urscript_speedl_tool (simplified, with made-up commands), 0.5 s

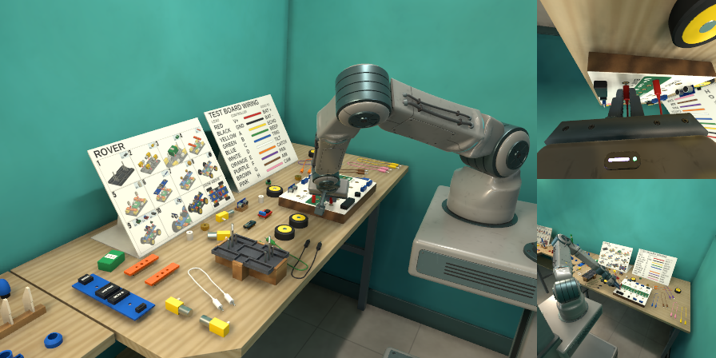R 206 545 1191, 22 67 71, -96 1 29, 10. Base. Camera 609, 1 38 93, 100 -2 0

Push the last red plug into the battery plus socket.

speedl(in_tool([0.013, 0.000, 0.012, 0.00, 0.00, 0.00]), a=5)
rq_move(254)
set_base([0.000, 0.000, 0.000])
